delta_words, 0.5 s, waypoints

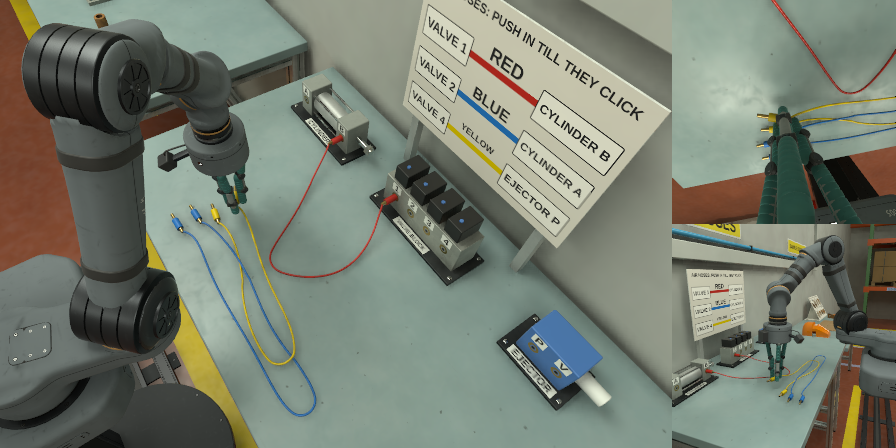R -178 733 551, 2 100 3, 90 -1 -43, 17. Base. Camera 787, 3 83 56, 100 -3 0

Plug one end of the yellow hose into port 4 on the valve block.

R right 139 up 36 near 66 tipaway 17 cw 28 tipright 12 close 8 B500500500
